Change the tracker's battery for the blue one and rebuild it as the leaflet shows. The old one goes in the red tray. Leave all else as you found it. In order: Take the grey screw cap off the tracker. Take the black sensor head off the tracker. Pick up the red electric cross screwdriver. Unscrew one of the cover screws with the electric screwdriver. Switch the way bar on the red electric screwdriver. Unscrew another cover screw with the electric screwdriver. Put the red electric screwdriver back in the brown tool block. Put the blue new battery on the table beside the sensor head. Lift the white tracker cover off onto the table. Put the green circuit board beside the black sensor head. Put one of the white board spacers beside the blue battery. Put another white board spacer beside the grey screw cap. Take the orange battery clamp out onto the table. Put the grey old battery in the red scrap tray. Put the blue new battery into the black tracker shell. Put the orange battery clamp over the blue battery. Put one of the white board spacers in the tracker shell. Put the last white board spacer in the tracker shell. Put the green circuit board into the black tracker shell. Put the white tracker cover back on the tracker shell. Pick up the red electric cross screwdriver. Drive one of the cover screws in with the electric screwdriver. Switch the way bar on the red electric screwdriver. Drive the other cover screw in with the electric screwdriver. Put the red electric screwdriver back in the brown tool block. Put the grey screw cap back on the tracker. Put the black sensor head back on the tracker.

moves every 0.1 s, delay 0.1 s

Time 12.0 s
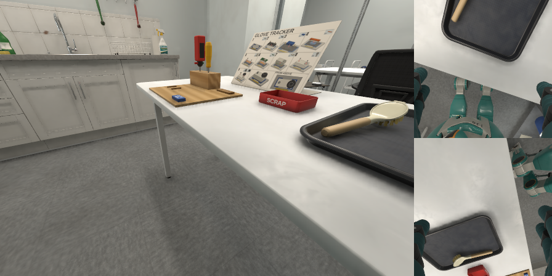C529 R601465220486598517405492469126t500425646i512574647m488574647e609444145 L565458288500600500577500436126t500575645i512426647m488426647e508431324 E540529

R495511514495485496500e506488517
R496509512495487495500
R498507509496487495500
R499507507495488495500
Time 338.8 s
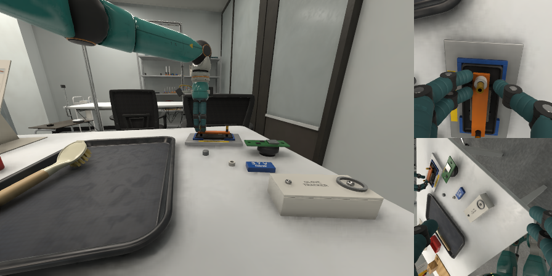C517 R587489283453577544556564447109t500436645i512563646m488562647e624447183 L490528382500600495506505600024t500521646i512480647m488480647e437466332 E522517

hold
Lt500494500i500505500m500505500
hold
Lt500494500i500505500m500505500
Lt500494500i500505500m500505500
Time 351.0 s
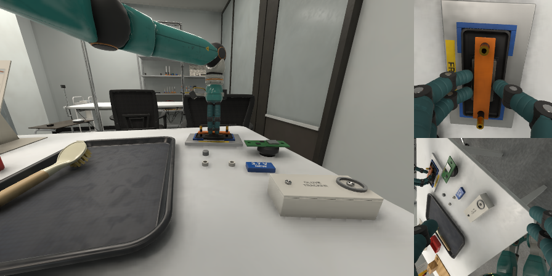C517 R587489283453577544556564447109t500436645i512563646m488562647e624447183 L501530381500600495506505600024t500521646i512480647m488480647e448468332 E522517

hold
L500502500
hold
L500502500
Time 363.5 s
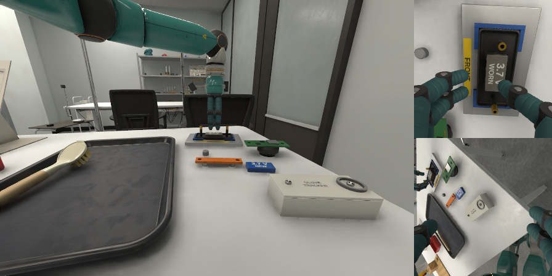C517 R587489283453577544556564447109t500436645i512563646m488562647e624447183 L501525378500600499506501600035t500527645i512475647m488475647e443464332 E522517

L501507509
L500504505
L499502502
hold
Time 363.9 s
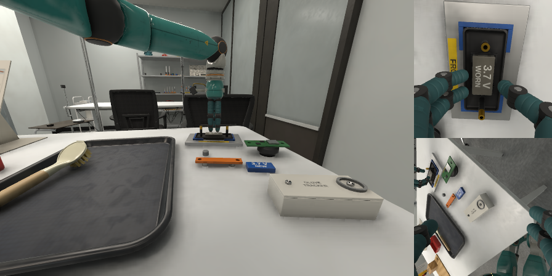C517 R587489283453577544556564447109t500436645i512563646m488562647e624447183 L501527381500600500506500600035t500527645i512475647m488475647e445466332 E522517

hold
hold
L500504500t500499500i500501499m500501499
L500507499t500500501m500502499
L500508499t500497499i500504499m500504499
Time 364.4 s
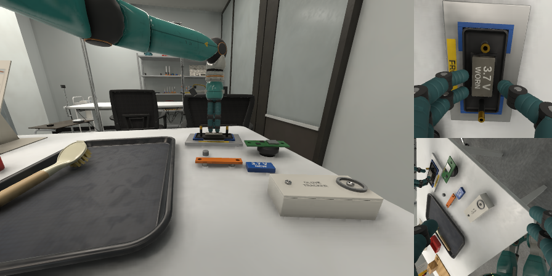C517 R587489283453577544556564447109t500436645i512563646m488562647e624447183 L501528381500600500506500600033t500526646i512476646m488476646e445466332 E522517

L500505500t500499500i500499500m500500501
L500503500t500496499i500502500m500502500
Lt500500501i500500501m500499500
hold
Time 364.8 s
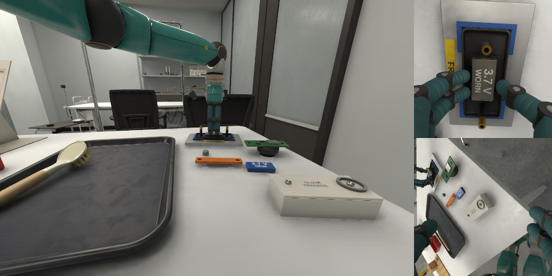C517 R587489283453577544556564447109t500436645i512563646m488562647e624447183 L501530380500600500506500600031t500525646i512477647m488477646e445467332 E522517

Lt500501500
hold
L500501500
L501502501
L501502501
L500502500
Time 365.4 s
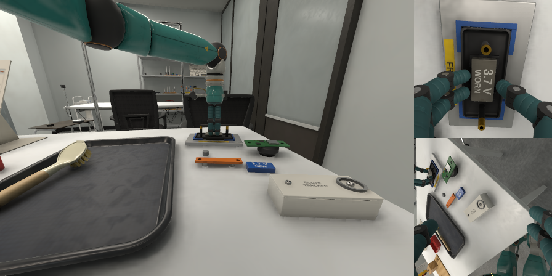C517 R587489283453577544556564447109t500436645i512563646m488562647e624447183 L502530381500600500506500600031t500525645i512477647m488476646e445467332 E522517

L500502500
L500502500
L500502500
hold
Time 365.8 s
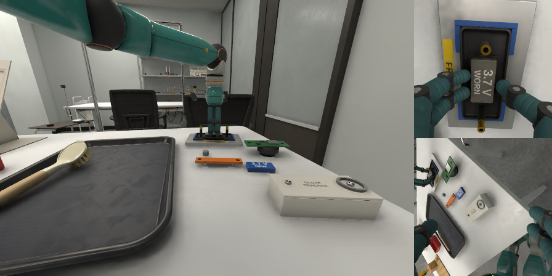C517 R587489283453577544556564447109t500436645i512563646m488562647e624447183 L501531381500600500506500600031t500524645i512477647m488476646e445468332 E522517

L499502499
hold
L500500500
hold
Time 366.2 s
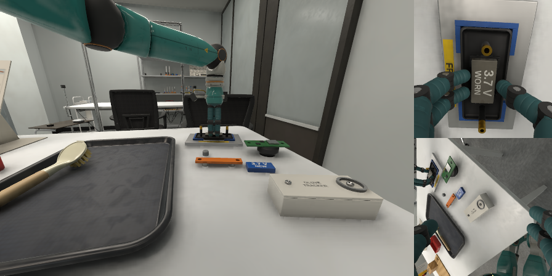C517 R587489283453577544556564447109t500436645i512563646m488562647e624447183 L501531381500600500506500600031t500525645i512477647m488476646e445468332 E522517

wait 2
Lt500500501
hold
Lt500496500i500506499m500505500
Lt500494500
Li500505500
Lt500498500i500501500m500500499
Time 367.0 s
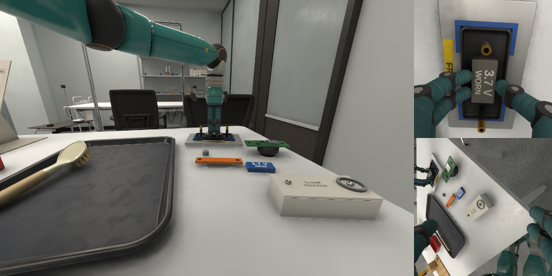C517 R587489283453577544556564447109t500436645i512563646m488562647e624447183 L501531381500600500506500600025t500522646i512480647m488479647e445468332 E522517

Lt500499499
hold
hold
hold
hold
hold
L500501500
hold
hold
L500502500
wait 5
L499502500
L499503500
hold
L500503500
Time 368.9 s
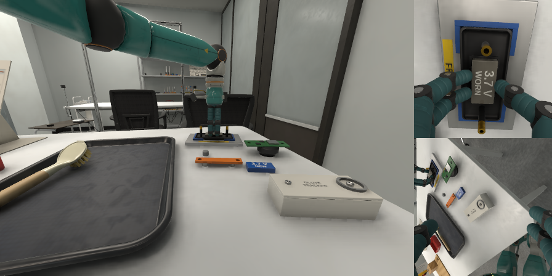C517 R587489283453577544556564447109t500436645i512563646m488562647e624447183 L501532381500600500506500600026t500522645i512479647m488479646e445468332 E522517

hold
hold
L500504499
hold
L499503500
hold
L499504500
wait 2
Lt500497499i500503499m500502500
Lt500494498i500506498m500505499
Lt500493498i500507498
L500503500m500505499
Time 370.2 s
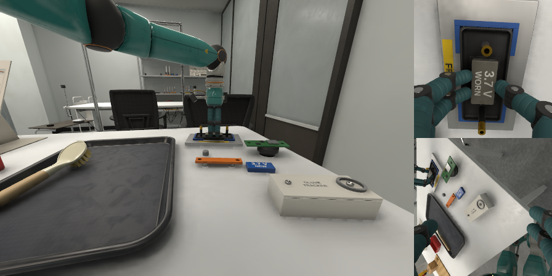C517 R587489283453577544556564447109t500436645i512563646m488562647e624447183 L501532381500600500506500600025t500522645i512480646m488479646e445468332 E522517

Lt500493498
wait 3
L499502500
L499500500
L499499500
L500498500
L500497500
L500496500
L500494500
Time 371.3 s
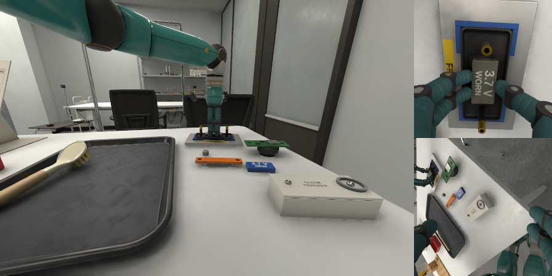C517 R587489282453577544556564447109t500436645i512563646m488562647e624447183 L501531381500600500506500600022t500520644i512481646m488481646e445467332 E522517

L500494500i500503499m500502500
L500493501t500496499i500503499m500502500
L500494500
Lt500495499
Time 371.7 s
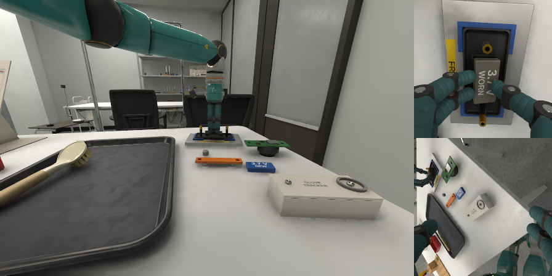C517 R587489282453577544556564447109t500436645i512563646m488562647e624447183 L501528381500600500506500600017t500517644i512483646m488483645e445466332 E522517

Li500504499m500503499
hold
hold
L500498500t500495498
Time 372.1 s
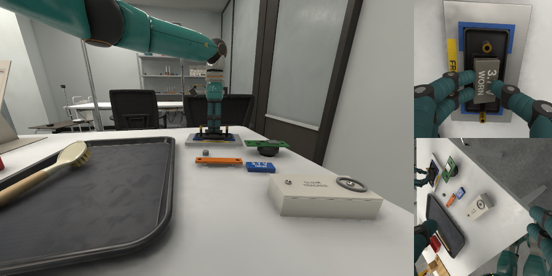C517 R587489283453577544556564447109t500436645i512563646m488562647e624447183 L501528381500600500506500600017t500517644i512484646m488483645e444466332 E522517

L500496500
L500493500
L500491500
L499489499
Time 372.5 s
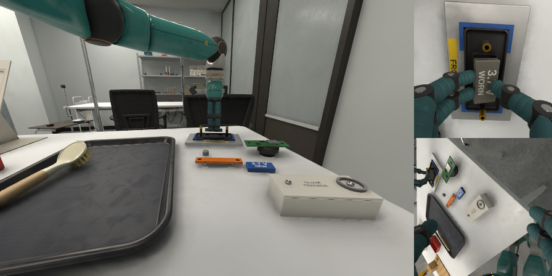C517 R587489283453577544556564447109t500436645i512563646m488562647e624447183 L501526381500600500506500600017t500517644i512484646m488483645e444465332 E522517

L498488498
L497489496
L497491493
L496493491
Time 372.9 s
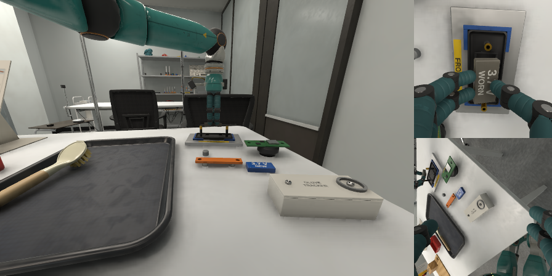C517 R587489283453577544556564447109t500436645i512563646m488562647e624447183 L500521379500600500506500600017t500517644i512484646m488483645e442462332 E522517

L495493491
L496494493
L497496495499500500500
L498498496
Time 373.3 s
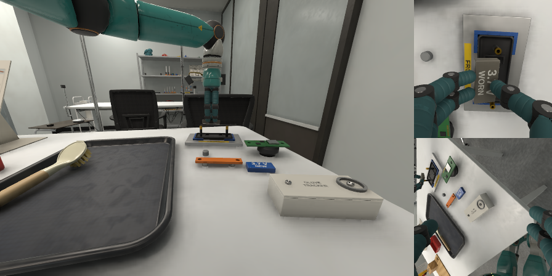C517 R587489283453577544556564447109t500436645i512563646m488562647e624447183 L499518376500600500506500600017t500517644i512484646m488483645e438461332 E522517

L499498498
L500499499
hold
hold
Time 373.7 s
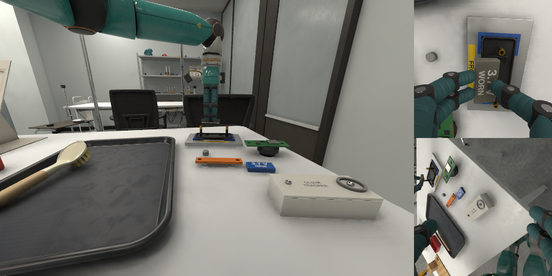C517 R587489283453577544556564447109t500436645i512563646m488562647e624447183 L498518375500600500506500600017t500517644i512484646m488483645e437461332 E522517

hold
L495500498500501500500
L489500495500503500500
L482500493500505500500
L476499490500506500500
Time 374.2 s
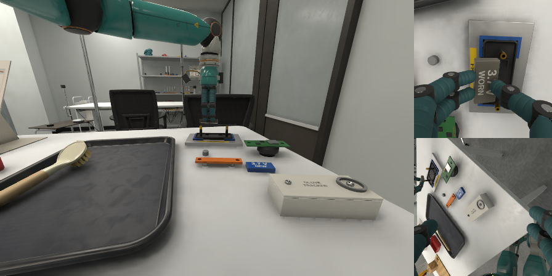C517 R587489283453577544555564447109t500436645i512563646m488562647e623447183 L495518374500600500509500600017t500517644i512484646m488483645e432461331 E522517

L471499488500507500500
L467499487500509500500
L466499487500509500500
L466498486499509500500
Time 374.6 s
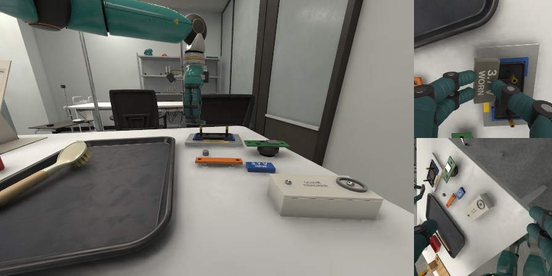C517 R587489283453577544555564447109t500436645i512563646m488562647e624447183 L482517369500600500521500598017t500517644i512484646m488483645e417459328 E522517

L466498486499509500500
L465498486500509500500
L464498486500509500500
L464498485499509500500
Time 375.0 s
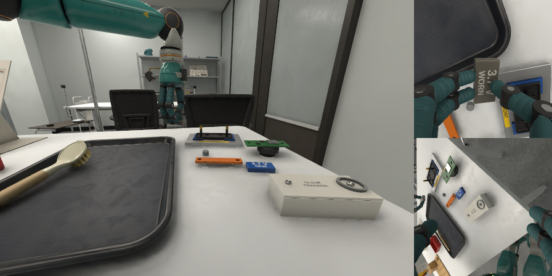C517 R587489283453577544555564447109t500436645i512563646m488562647e624447183 L467517362500600500534499594017t500517644i512484646m488483645e401457322 E522517

L466499486499509500500
L466499486500509501500
L467499486500509500500
L467499486499509500500
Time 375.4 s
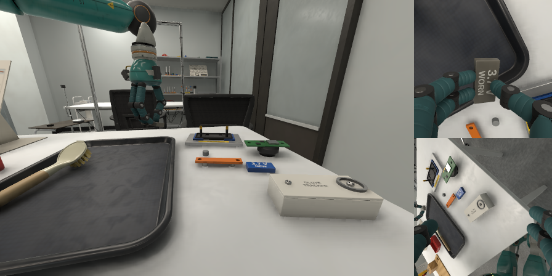C517 R587489283453577544555564447109t500436645i512563646m488562647e624447183 L452516356500600500547500588017t500517644i512484646m488483645e389453312 E522517

L467499487499509500500
L467498487500509500500t500494498i500503500m500503500
L466499486500509500500
L467499485500509500500
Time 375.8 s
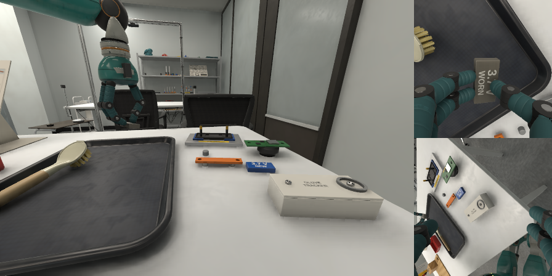C517 R587489283453577544555564447109t500436645i512563646m488562647e624447183 L437516351500600500558500581017t500517644i512483646m488483646e379448301 E522517

L467500484499509501500
L467501483499509501500t500493498i500505499m500504499
L468501483500509500500
L468500483500510500500
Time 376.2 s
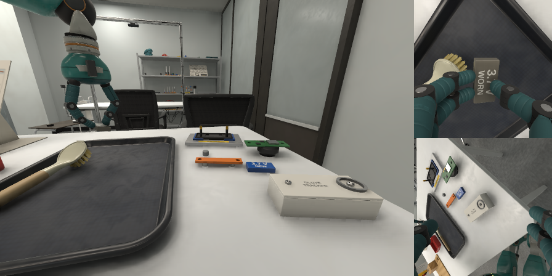C517 R587489283453577544555564447109t500436645i512563646m488562647e624447183 L423516343500600500569501572017t500517645i512483647m488483646e372442288 E522517

L467499483500510500500t500494498i500504499e489488468
L466500483500509500500t500496498i500503499m500502499
L466500484500509500500t500498499i500502500m500501500
L466500484499509500500
